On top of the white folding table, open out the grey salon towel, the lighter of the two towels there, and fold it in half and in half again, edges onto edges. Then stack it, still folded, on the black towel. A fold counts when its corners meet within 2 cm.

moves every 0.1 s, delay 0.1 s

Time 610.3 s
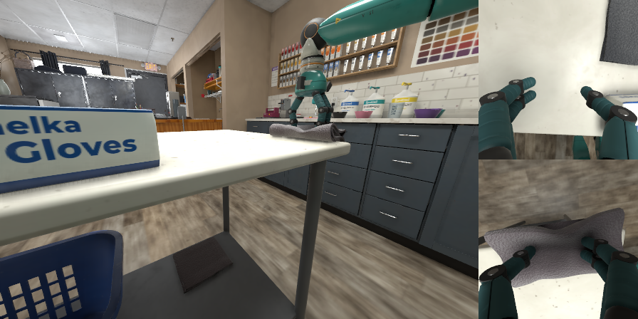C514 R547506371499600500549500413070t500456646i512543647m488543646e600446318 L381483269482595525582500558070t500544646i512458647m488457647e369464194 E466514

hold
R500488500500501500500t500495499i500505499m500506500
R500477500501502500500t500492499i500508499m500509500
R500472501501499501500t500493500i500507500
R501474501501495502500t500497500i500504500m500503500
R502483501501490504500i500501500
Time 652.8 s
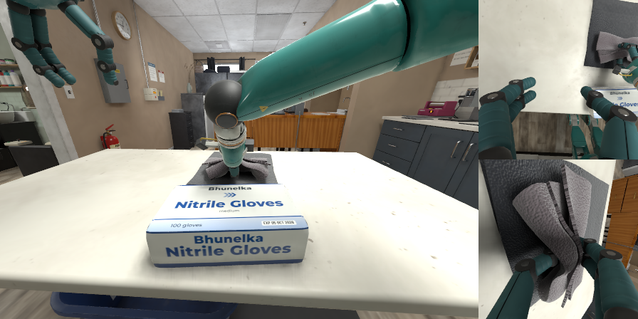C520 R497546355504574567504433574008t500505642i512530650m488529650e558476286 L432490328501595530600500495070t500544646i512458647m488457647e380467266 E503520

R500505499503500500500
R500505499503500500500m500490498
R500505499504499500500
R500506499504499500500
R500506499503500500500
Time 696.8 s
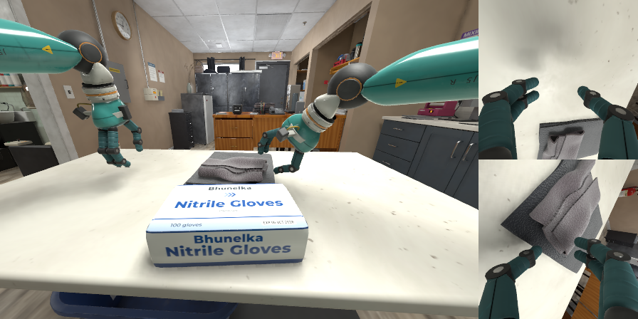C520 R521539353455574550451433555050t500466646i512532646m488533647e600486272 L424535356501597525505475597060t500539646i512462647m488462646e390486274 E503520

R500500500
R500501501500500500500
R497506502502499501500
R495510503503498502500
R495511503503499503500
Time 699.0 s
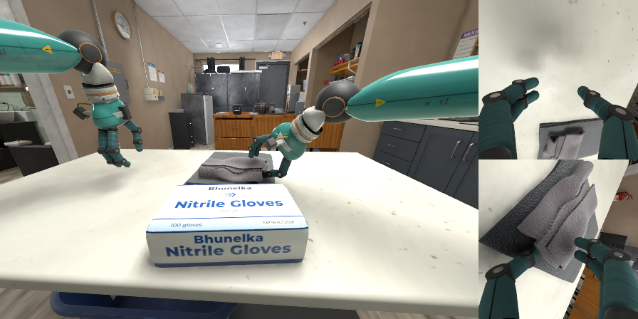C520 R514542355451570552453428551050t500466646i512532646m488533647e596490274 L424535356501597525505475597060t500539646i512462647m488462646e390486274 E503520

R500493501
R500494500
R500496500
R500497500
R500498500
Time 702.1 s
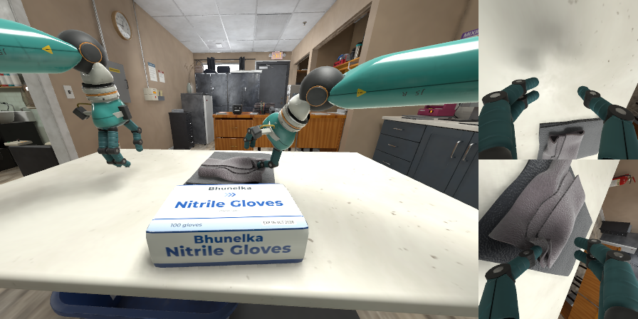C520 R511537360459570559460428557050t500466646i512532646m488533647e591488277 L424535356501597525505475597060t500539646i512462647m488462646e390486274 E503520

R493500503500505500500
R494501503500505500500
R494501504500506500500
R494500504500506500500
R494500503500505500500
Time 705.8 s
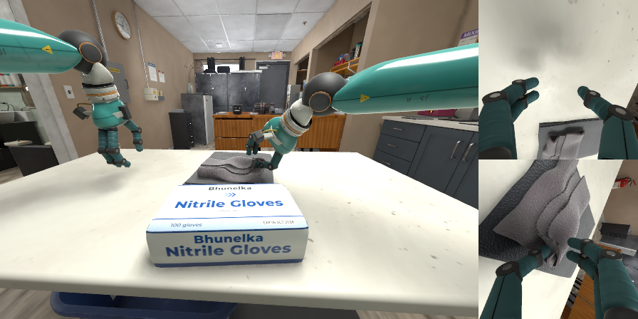C520 R512539358457570558458428556024t500480646i512522646m488519647e592489276 L424535356501597525505475597060t500539646i512462647m488462646e390486274 E503520

R501503498t500505500i500496500m500495500
R501502499t500505500i500496500m500495500
R502502499t500505500i500496500m500495500
R502502498t500505500i500496500m500495500
R501502498t500505500i500496500m500495500
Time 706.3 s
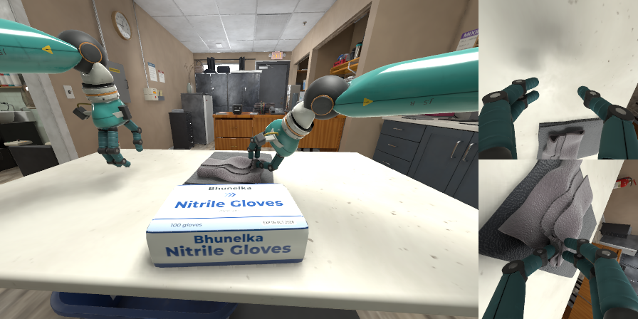C520 R513541357457570558458428556010t500487646i512516646m488513647e593490275 L424535356501597525505475597060t500539646i512462647m488462646e390486274 E503520

Rt500505500i500496501m500495500
Rt500505500i500496501m500495500
Rt500506499i500495500m500494499
Rt500503499i500493499m500493499
Ri500493499m500492499
Ri500493499m500497498
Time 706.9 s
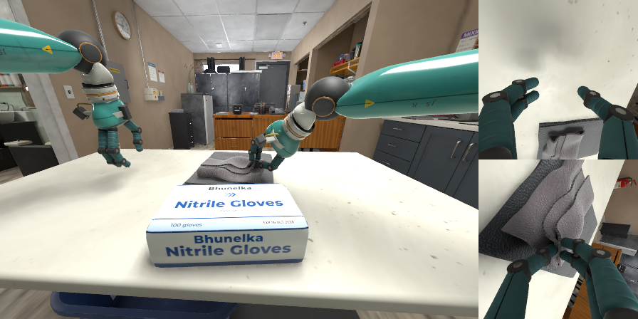C520 R513541357457570558458428556004t500489647i512511647m488509648e593490275 L424535356501597525505475597060t500539646i512462647m488462646e390486274 E503520

Ri500493499m500498498
Ri500492499
Ri500492499
Rt500505498i500496499
Rt500511496i500493497m500492497
Rt500516493i500490494m500488495
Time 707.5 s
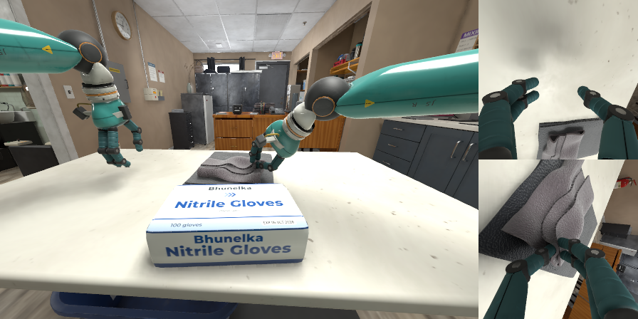C520 R513541357457570558458428556003t500488647i512507648m488510648e593490275 L424535356501597525505475597060t500539646i512462647m488462646e390486274 E503520

R501499499t500519491i500488493m500486494
R503497498500499500500i500488494
R505496498
R506495498500499501500t500517492
R505494497500499501500
R505494497500499500500
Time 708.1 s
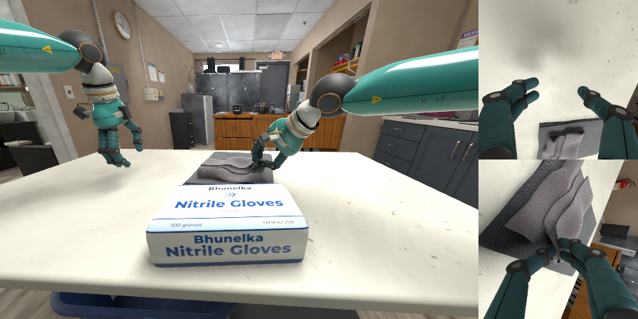C520 R514539356456569557458428555002t500489647i512507647m488510648e595489274 L424535356501597525505475597060t500539646i512462647m488462646e390486274 E503520

R505494498500499500500
R505493498500498500500
R504493498
R504493498500499500500
R503495498500499500500
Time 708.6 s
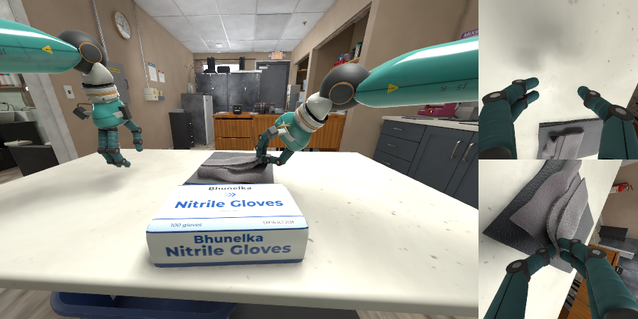C520 R517536355455569556456428554002t500489647i512506647m488510648e599487273 L424535356501597525505475597060t500539646i512462647m488462646e390486274 E503520

R503496499500499500500
R502497500
R501497500500499500500
hold
hold
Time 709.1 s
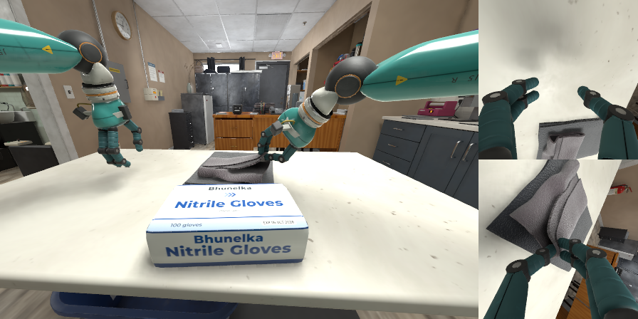C520 R518534354454569555455428553002t500489647i512506647m488510648e600485272 L424535356501597525505475597060t500539646i512462647m488462646e390486274 E503520

L502500500501501500500t500499500i500501500m500501500
R501499500 L513498499503504499500
R501498500 L526496497506506498500t500495499i500504500m500504500
R501497500 L538494496509509498500t500499500i500501500m500501500
R501497500 L546493496511511498500t500495500i500504500m500504500
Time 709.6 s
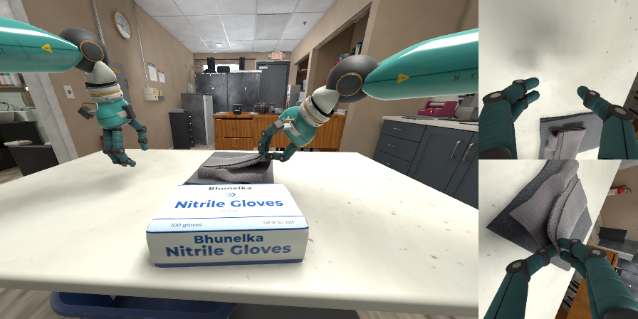C520 R518531356454569555455428553002t500489647i512506647m488510648e600483274 L428532357503596528509472596059t500539646i512463647m488463646e390485276 E503520

R501496500 L550493496511512497500t500498500
R500497500 L550493495511512496500t500496500
R500497500 L549493495512513497500t500499500i500501500m500501500
R501497500 L550495495512512497500
R501498500 L550498494511508497500t500501500
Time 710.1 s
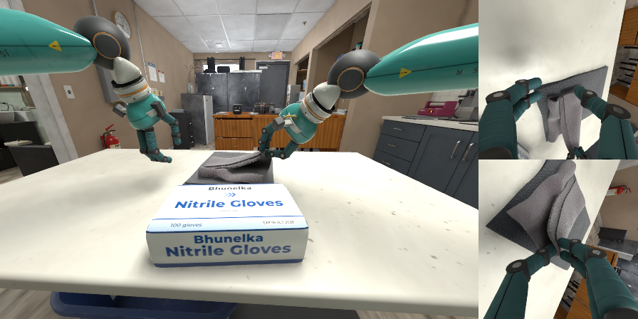C520 R519532354454569555455428553002t500489647i512506647m488510648e601484272 L456530353517587547528450582050t500533645i512467647m488467646e392491275 E503520

R500499500 L550502493509504496500
L550505492508502496500
L549507491508501497500
L548509491508500497500
L546510493507500497500
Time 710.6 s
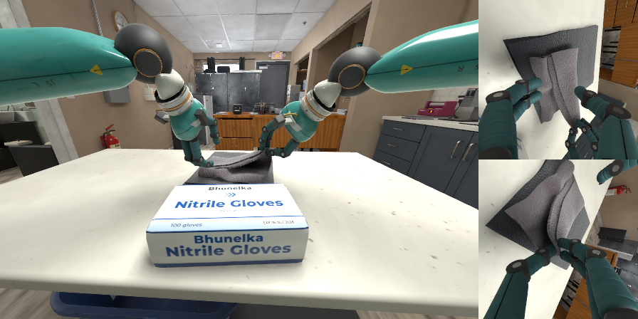C520 R519531354454569555455428553002t500489647i512506647m488510648e601483272 L483531350526576559531435570051t500534645i512467647m488467646e404498279 E503520

L537512498505500497500
L527512502504500498500
L518511503
L512509502
L506504502
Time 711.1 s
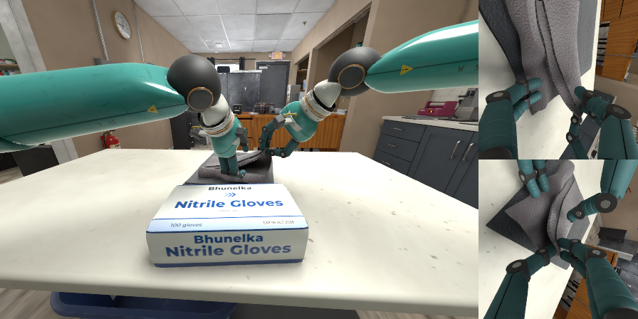C520 R519531354454569555455428553002t500489647i512506647m488509648e601483272 L502537349529570566528428564051t500534645i512467647m488467646e417506281 E503520

hold
L500500500
hold
Lt500503500i500497500m500497500
L500500503
L500499506499499500500m500498500
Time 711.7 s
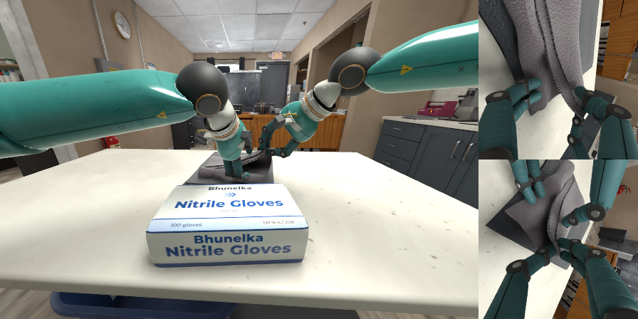C520 R519531354454569555455428553002t500489647i512506647m488509648e601483272 L503538350529570566528428564053t500535645i512466647m488466646e418507282 E503520

L501498509498499501500
L502498510498500501500
L502498511498500501500
L501499511498500501500
L500498511498500500500
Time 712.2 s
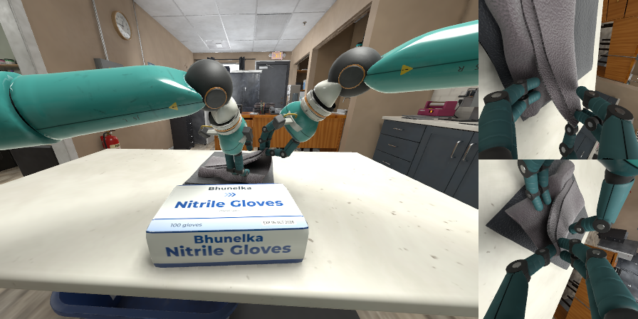C520 R519531354454569555455428553002t500489647i512506647m488509648e601483272 L504537355527572564528431566056t500537645i512464647m488464646e421504283 E503520

L500499511
L500500511499500501500
L499500511499500501500
L498499511
L498500510499499500500
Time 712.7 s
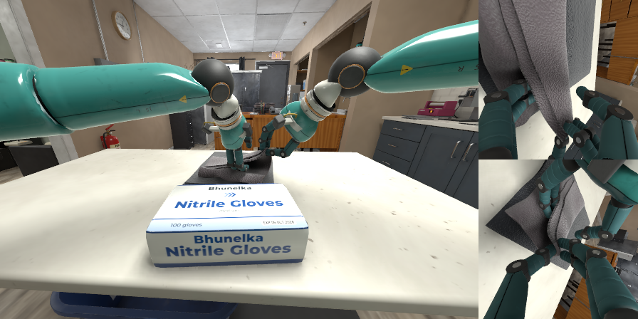C520 R519531354454569555455428553002t500489647i512506647m488509648e601483272 L504537361527574562529433568056t500537645i512464647m488464646e425502285 E503520

L497500509499499501500
L495499507499499501500
L492498506499498500500
L491498505500497500500
L490498504500497500500
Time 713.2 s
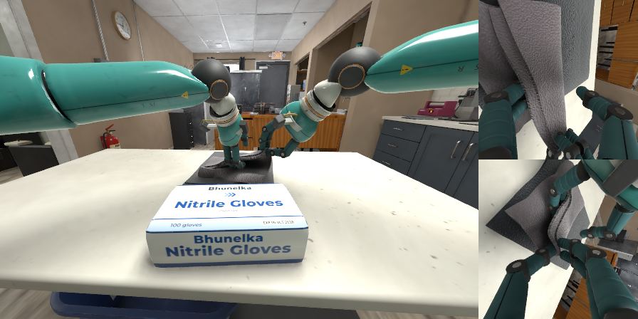C520 R519531354454569555455428553002t500489647i512506647m488509648e601483272 L501537365524575561528434570056t500537645i512464647m488464646e426500286 E503520

L490498503500497500500
L490498503500497500500
L490498503500497500500
L491498502500497500500
L493499502
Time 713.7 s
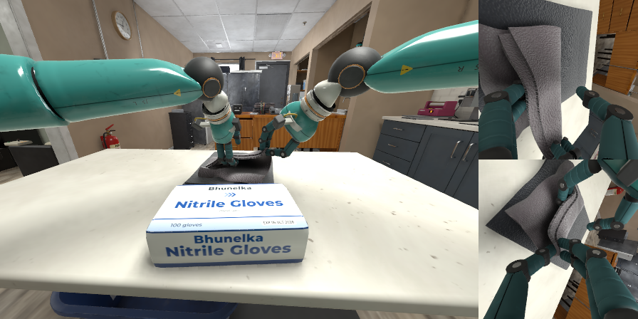C520 R519531354454569555455428553002t500489647i512506647m488509648e601483272 L495536367521575562524434572056t500537645i512464647m488464646e423500286 E503520

L496499502500499500500
L497499501500499500500
hold
hold
hold
L498500501500499500500
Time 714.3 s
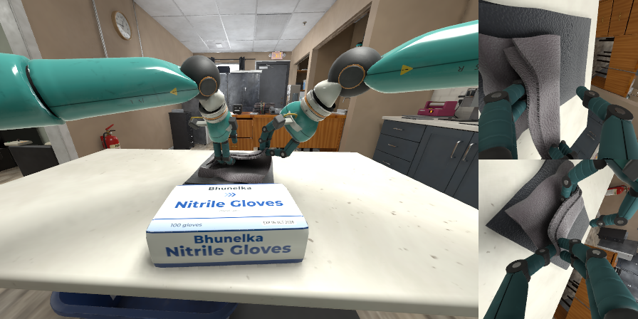C520 R519531354454569555455428553002t500489647i512506647m488509648e601483272 L494535367520575563522434572056t500537645i512464647m488464646e422499286 E503520

L496500501
L493500501501499500500
L492500501501498500500
L492500502501498500500
L492500502501498500500
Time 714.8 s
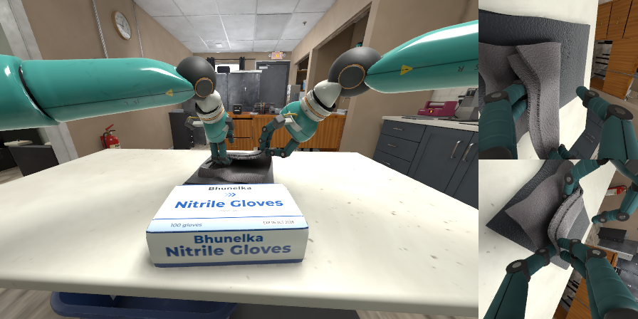C520 R519531354454569555455428553002t500489647i512506647m488509648e601483272 L491535368518575564520433572056t500537645i512464647m488464646e421500285 E503520

L491500502500498500500
L492500502500498500500
L494500501501498500500
L495500501
L496499501
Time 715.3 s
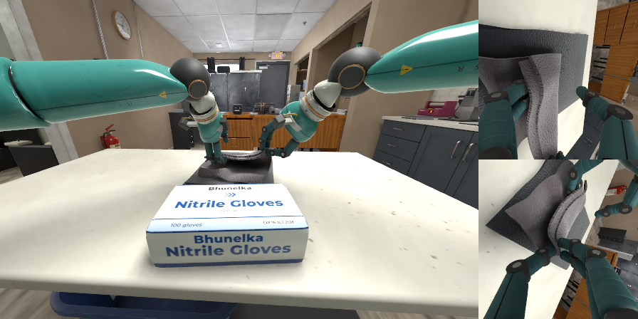C520 R519531354454569555455428553002t500489647i512506647m488509648e601483272 L487535369516574566518433572056t500537645i512464647m488464646e418500285 E503520

L497499501500499500500
hold
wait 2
L499501499t500495500i500505500m500505500
L499502498
L499502498t500495500i500505500m500505500
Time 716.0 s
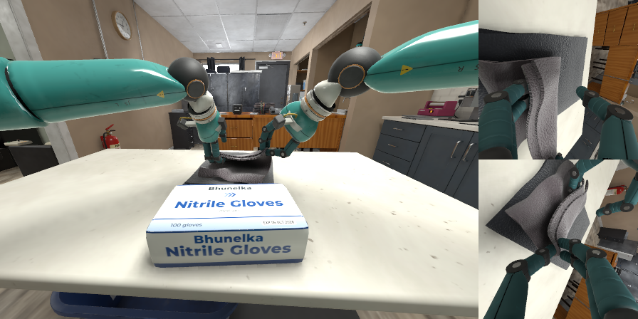C520 R519531354454569555455428553002t500489647i512506647m488509648e601483272 L485535369515574566517432572055t500536645i512465647m488465646e418500284 E503520

L500502498t500495500i500505500m500505500
L500502498t500495500i500505500m500505500
L499503497t500495500i500505500m500505500
L499503497t500495500i500505500m500505500
L499502498t500495500i500505500m500505500
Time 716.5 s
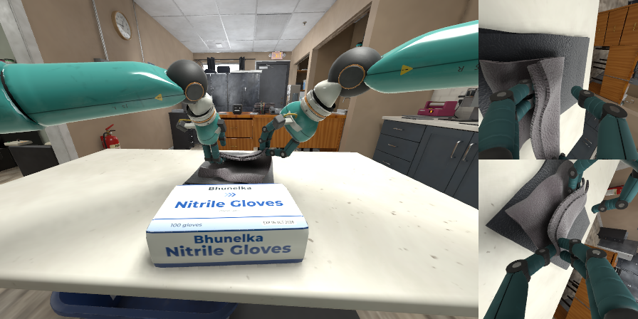C520 R519531354454569555455428553002t500489647i512506647m488509648e601483272 L485536368515574566517432572039t500528645i512472647m488473646e417501284 E503520

L500502498t500495500i500505500m500505500
L500502498t500495500i500505500m500505500
L499503497t500495500i500505500m500505500
L499502497t500495500i500505500m500505500
L500502498t500495500i500505500m500505500
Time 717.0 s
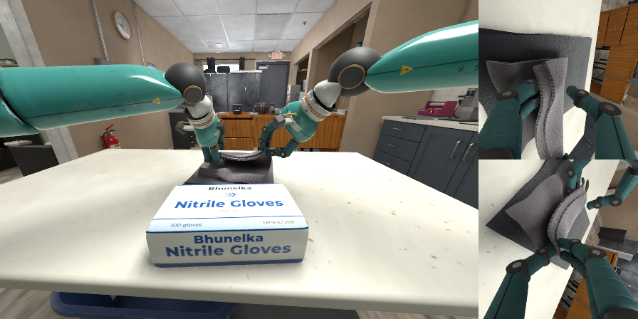C520 R519531354454569555455428553002t500489647i512506647m488509648e601483272 L485537366515574566517432572024t500521645i512479647m488480647e416502283 E503520

L500502498t500495500i500505500m500505500
L500503498t500495500i500505500m500505500
L499502498t500495500i500505500m500505500
L499502498t500495500i500506500m500505500
L499502497t500495500i500506500m500505500
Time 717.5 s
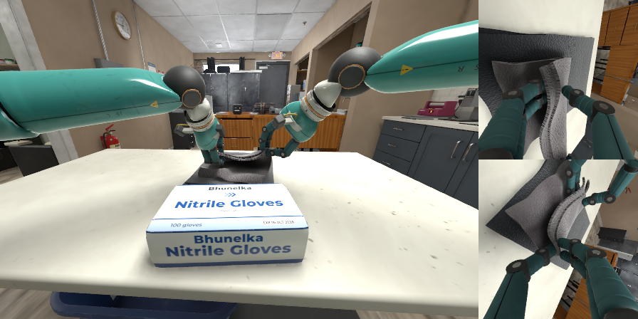C520 R519531354454569555455428553002t500489647i512506647m488509648e601483272 L484539365515574566517432572010t500513645i512486647m488487647e415502283 E503520

L499502498t500495500i500506500m500505500
L500501499t500494500i500506500m500506500
Lt500498499i500507499m500507499
Li500508499m500508499
L500500500i500509498m500504498
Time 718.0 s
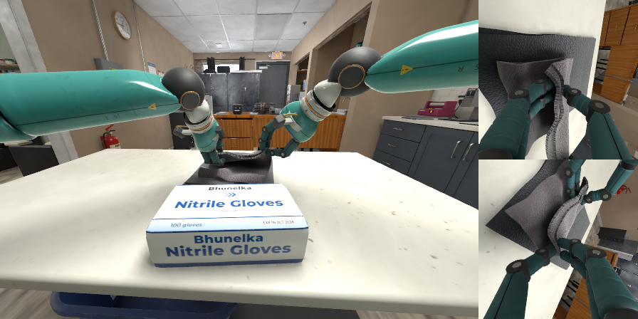C520 R519531354454569555455428553002t500489647i512506647m488509648e601483272 L484539364515574566517432572005t500513647i512491648m488490648e415503282 E503520

Lt500489496i500506497m500507497
Lt500484494i500509495m500510495
Lt500480492i500511494m500513494
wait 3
R500502497 L499500497i500513494
R499504494 L497500493
R498506492 L496500490
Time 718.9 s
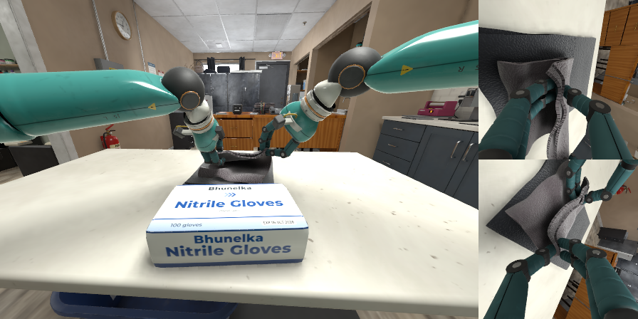C520 R519531354454569555455428553002t500489647i512506647m488509648e601484272 L484539364515574566517432572003t500512647i512492648m488491648e414503282 E503520

R497507491 L496500488e490498497
R497507490 L496500487e490498496
R497507490 L496500488
R497507489 L496501488
R497508490499501500500 L496502487
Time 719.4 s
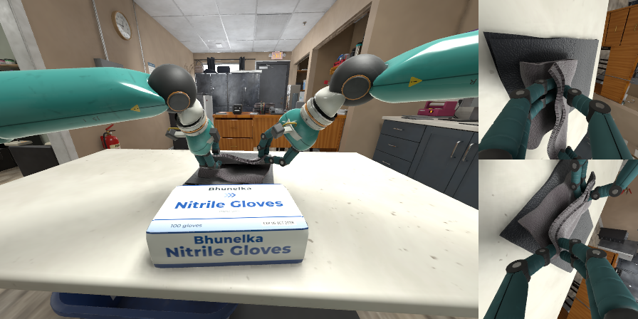C520 R517535349454569555455428553002t500489647i512506647m488509648e602486271 L482539358515573566517432571003t500512647i512492648m488491648e409503280 E503520

R497505492 L497501490
R498504494500500500500 L498501492
R499504495 L498501494
R499503497 L499500496
L499500498
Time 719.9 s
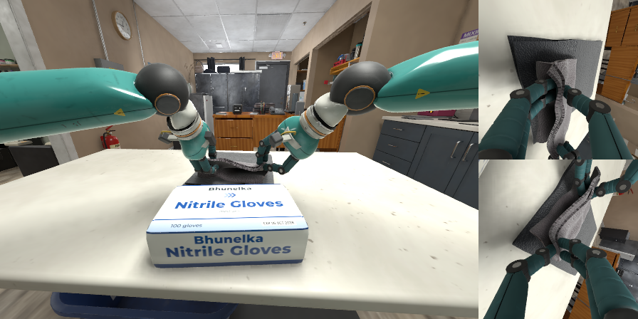C520 R516538344454570555456428554002t500489647i512506647m488509648e603488270 L480540352515574566517432572003t500512647i512492648m488491648e406505278 E503520

R500500499
hold
R500500500
hold
R499501499
R499502497500500499500 L500501499
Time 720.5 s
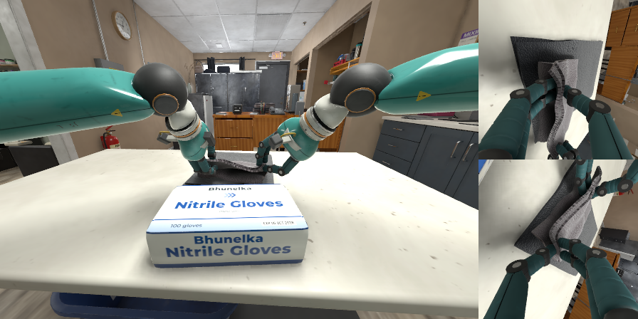C520 R516539344454570555456428554002t500489647i512506647m488509648e603488270 L480540352515574566517432572003t500512647i512492648m488491648e406505278 E503520

R498503496
R497504495 L500502499
R497504495 L499502499
R497504495499500499500 L499502498
R498504496
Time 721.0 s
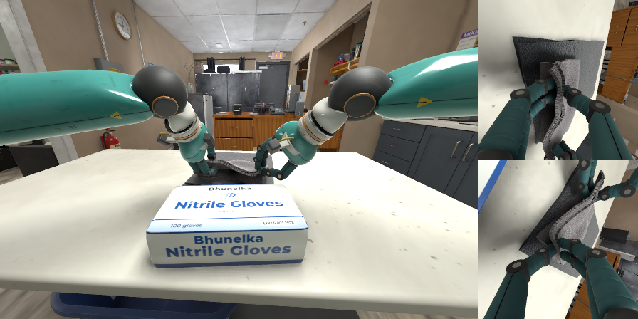C520 R515540342455570555455429554002t500489647i512506647m488509648e603490269 L480541351515574566517432572003t500512647i512492648m488491648e405505277 E503520

R498503497 L500501499
R499502497
R499501498
R499501499
hold
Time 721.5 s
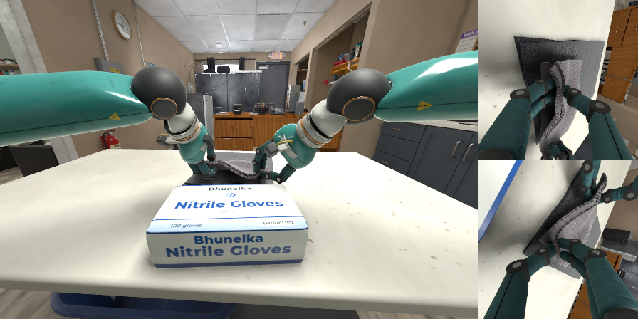C520 R514542340455571554454430554002t500489647i512506647m488509648e603490269 L480541351515574566517432572003t500512647i512492648m488491648e405506277 E503520

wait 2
Rt500514493i500490496m500489495
R501499501t500504496i500501498m500499497
Rt500491499i500512500m500510499
R500499501t500487499i500516499m500513499
R500499501t500486500i500516500m500514500
R500499501499499500500t500493500i500509500m500507500
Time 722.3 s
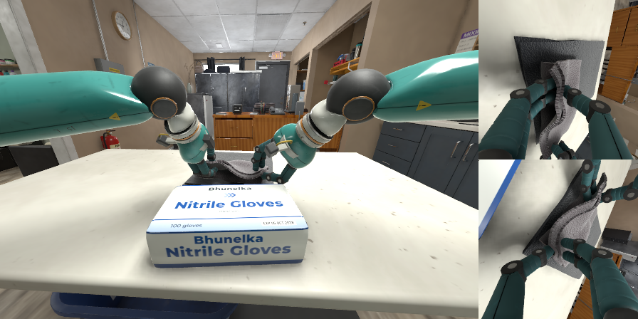C520 R514541340455571554454430554016t500483646i512515647m488516646e602490269 L480541351515574566517432572003t500512647i512492648m488491648e405506277 E503520

R500499501i500503500
R500499501500500500500
R500499501
R500499501
hold
hold
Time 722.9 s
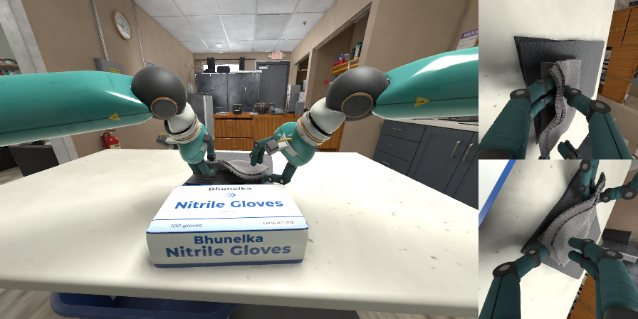C520 R514541341455571554454430555031t500475646i512524646m488523646e602490270 L480541351515574566517432572003t500512647i512492648m488491648e405506277 E503520

R504501500
R509501499
R514501498
R516499498
R516497499499500499500
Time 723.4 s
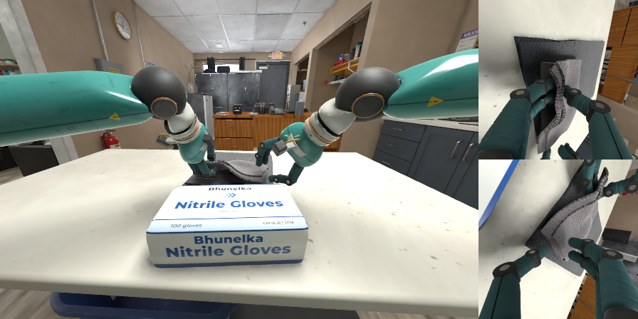C520 R518541341455571554454430555031t500475646i512524646m488523646e605489268 L480541351515574566517432572003t500512647i512492648m488491648e405506277 E503520

R515494500497500498500
R513491502497500498500
R511489504498500498500
R509487505
R507486506498500499500
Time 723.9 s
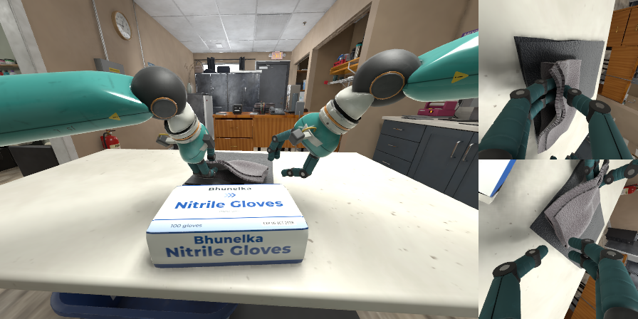C520 R525537342457574551452433557031t500475646i512523646m488523646e608484266 L480541351515574566517432572003t500512647i512492648m488491648e405506277 E503520

R505487506498500499500
R504490504499500499500
R503493503
R502495502
R501497501
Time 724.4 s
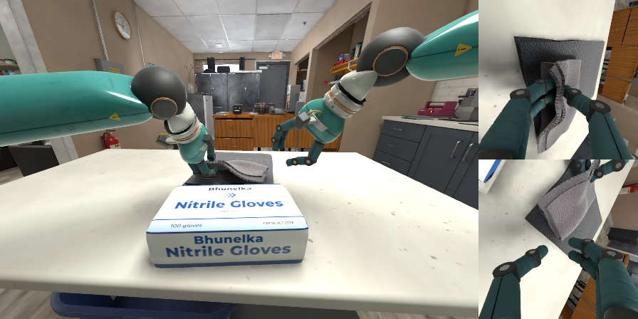C520 R528531344458576550451435558031t500475646i512523646m488523646e609479267 L480541351515574566517432572003t500512647i512492648m488491648e405506277 E503520

R500499501499500499500
R500500500
R500501500500500500500
hold
hold
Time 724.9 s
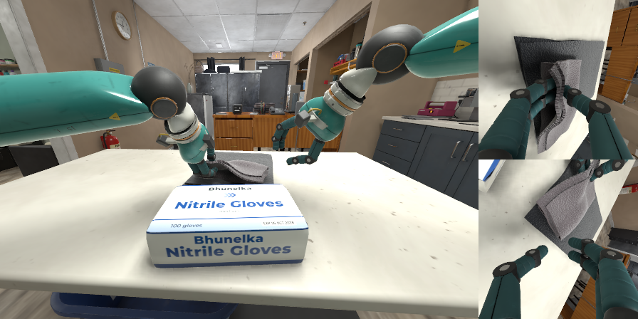C520 R528531344459576549451436559031t500475646i512523646m488523646e609479267 L480541351515574566517432572003t500512647i512492648m488491648e405506277 E503520

Lt500483492i500512494m500513494
L500499501t500491495i500505496m500506496
L500499502t500506498i500490499m500492499
L500499502t500516499i500481499m500483499
L501499502t500518500i500480500m500482500
L501499502i500486500m500487500
L500499501t500506500i500490500
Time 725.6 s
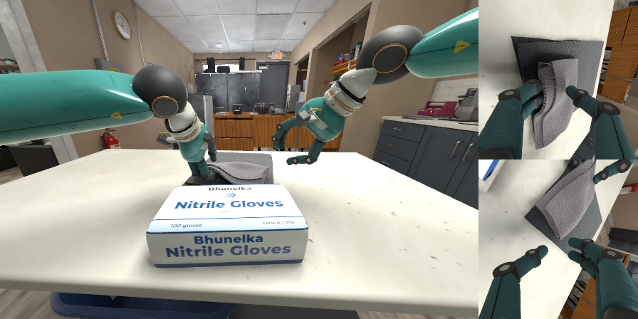C520 R528531344459576549451436559031t500475646i512523646m488523646e609479267 L480541352515574566517432572029t500524646i512479646m488478647e406505277 E503520

L500500501t500501500i500492501m500498500
L500500502i500492501
L500500502499501500500
L500499502i500493501
L500499502
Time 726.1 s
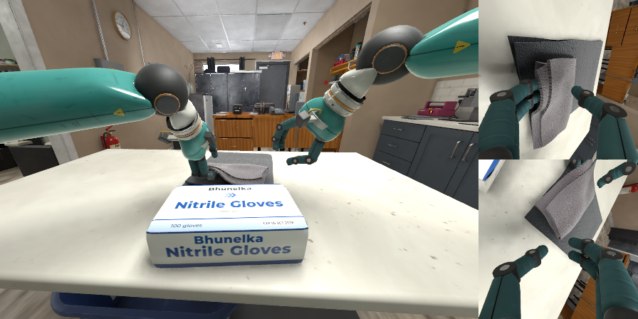C520 R528531344459576549451436559031t500475646i512523646m488523646e608479267 L480540353516574565517433572040t500529646i512473646m488472647e406505278 E503520

L501499502
hold
L500500501
hold
hold
L499502497
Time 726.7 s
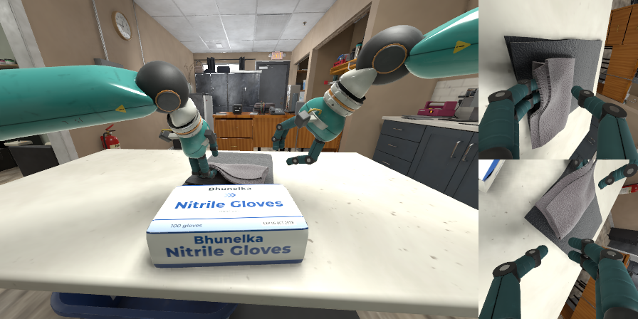C520 R528531344459576549451436559031t500475646i512523646m488523646e608479267 L481540353516574565518433572041t500529646i512471646m488472647e406504278 E503520

L498504493499499500500i500497502
L497506490498499500500
L497506488497500501500
R500500500 L496504487496500501500i500498501
L495499488495500501500i500502499
